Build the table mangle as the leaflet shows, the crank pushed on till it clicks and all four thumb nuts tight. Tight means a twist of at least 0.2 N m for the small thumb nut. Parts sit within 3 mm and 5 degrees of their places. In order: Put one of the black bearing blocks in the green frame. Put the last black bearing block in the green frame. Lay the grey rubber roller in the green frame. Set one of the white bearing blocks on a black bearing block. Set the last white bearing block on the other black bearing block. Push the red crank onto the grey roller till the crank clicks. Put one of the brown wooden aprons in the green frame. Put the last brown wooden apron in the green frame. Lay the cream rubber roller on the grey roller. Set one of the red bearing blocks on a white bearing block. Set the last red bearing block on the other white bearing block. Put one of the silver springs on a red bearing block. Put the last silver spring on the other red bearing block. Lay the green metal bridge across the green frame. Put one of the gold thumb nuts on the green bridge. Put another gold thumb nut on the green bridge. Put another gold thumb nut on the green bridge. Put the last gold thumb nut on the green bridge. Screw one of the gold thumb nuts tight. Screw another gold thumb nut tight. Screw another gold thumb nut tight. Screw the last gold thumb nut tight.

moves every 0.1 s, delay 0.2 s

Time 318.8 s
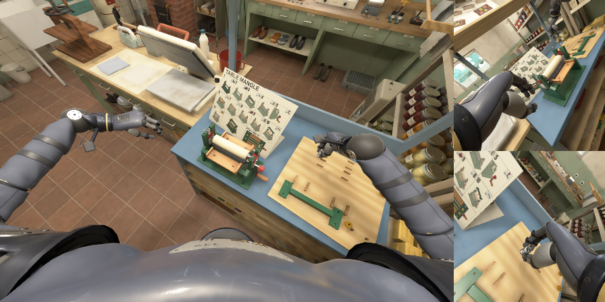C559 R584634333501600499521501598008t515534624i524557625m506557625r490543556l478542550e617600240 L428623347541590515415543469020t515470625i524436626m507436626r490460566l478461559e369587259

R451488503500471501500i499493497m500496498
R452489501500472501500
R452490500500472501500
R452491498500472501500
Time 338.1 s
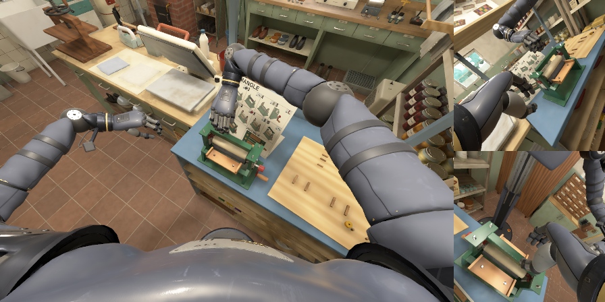C559 R499615349503600492461493408041t516519624i520575626m504574626r487575621l472577609e551560317 L428623347541590515415543469020t515470625i524436626m507436626r490460566l478461559e369586259

hold
R499501498
R498502494499501500500
R497504490498503500500e506513499
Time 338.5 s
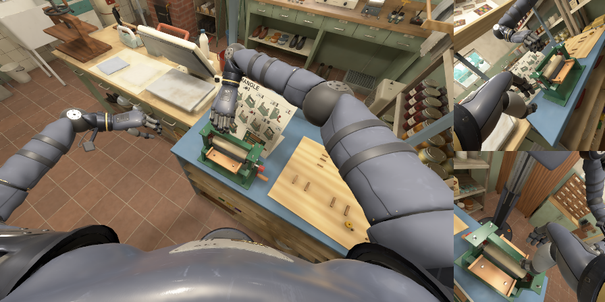C559 R499615349503600491461493408041t516519624i520574626m504574626r487575621l473577609e551561317 L428623347541590515415543469020t515470625i524436626m507436626r490460566l478461559e369586259

R495506486497504500500e508520496
R495507484497505500500e510523495
R495505483498508500500e514527493
R497502483498511500500e516532490
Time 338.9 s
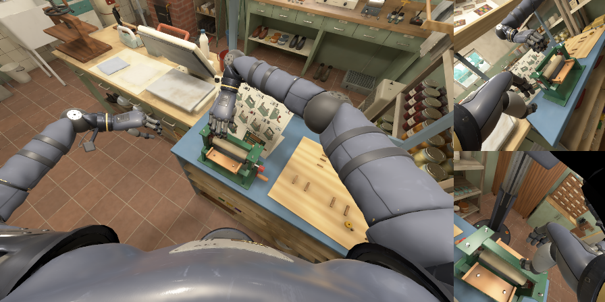C559 R497618343503599487456490411041t516519624i520574626m504574626r487575621l472577609e554568315 L428623347541590515415543469020t515470625i524436626m507436626r490460566l478461559e369587259

R500499485499513500500e518533487
R505497489500516500500e519533485
R510495494501520500500e520533482
R515494498502523500500e520533479
